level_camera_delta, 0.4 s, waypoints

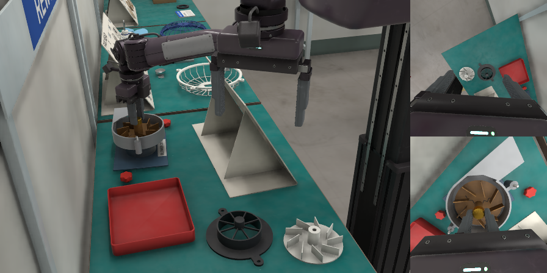R -226 615 1182, 0 100 0, 44 0 90, 26. L 67 306 595, 0 100 0, -94 0 34, 110. Base. Camera 1514, -2 50 86, 100 4 0

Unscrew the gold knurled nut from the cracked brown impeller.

R500500500500411500474 L500500500 B500500500
